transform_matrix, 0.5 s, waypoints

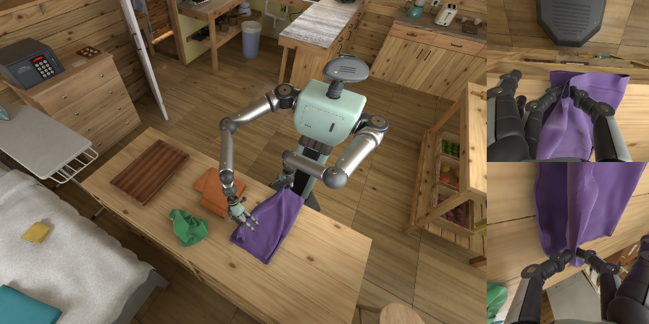R 666 -156 92, 26 45 -86, -6 89 45, 0, tips 0 -1 140, 23 103 128, 0 16 146, -23 105 127. L 298 -47 71, 0 6 -100, 0 100 6, 0, tips 0 8 146, 23 -78 145, 0 -8 148, -23 -78 145. Base. Camera 1086 86 1312, -53 -30 -80, -51 86 2
right matrix: -0.964 -0.064 0.260 0.666 0.061 0.893 0.446 -0.156 -0.260 0.446 -0.856 0.092; gripper: 0.000; thumb: 0.000 -0.001 0.140; index: 0.023 0.103 0.128; middle: 0.000 0.016 0.146; ring: -0.023 0.105 0.127
left matrix: -1.000 -0.002 -0.004 0.298 -0.003 0.998 0.061 -0.047 0.004 0.061 -0.998 0.071; gripper: 0.000; thumb: 0.000 0.008 0.146; index: 0.023 -0.078 0.145; middle: 0.000 -0.008 0.148; ring: -0.023 -0.078 0.145
base: 0.000 0.000 0.000

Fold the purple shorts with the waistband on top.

right matrix: -0.970 -0.059 0.235 0.667 0.066 0.867 0.494 -0.174 -0.233 0.495 -0.837 0.036; thumb: 0.000 0.000 0.139; index: 0.023 0.103 0.129; middle: 0.000 0.005 0.141; ring: -0.023 0.105 0.126
left matrix: -1.000 0.003 0.000 0.298 0.003 0.996 0.091 -0.060 0.000 0.091 -0.996 0.037; thumb: 0.000 -0.016 0.132; middle: 0.000 0.028 0.125
